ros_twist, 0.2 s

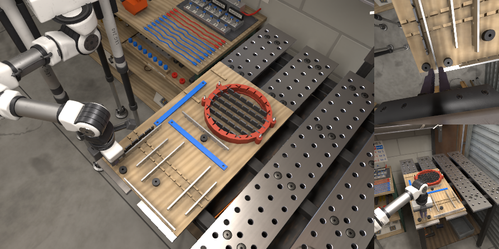R 659 -135 60, 0 -1 -100, 99 16 0, 11. Base. Camera 1077 -176 859, -41 32 -85, 60 80 1

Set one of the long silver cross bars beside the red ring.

twist: {linear: {x: 0.005, y: -0.004, z: -0.051}, angular: {x: 0.00, y: 0.00, z: 0.05}}
gripper: {position: 0.011}
cmd_vel: {linear: {x: 0.000, y: 0.000}, angular: {z: 0.00}}
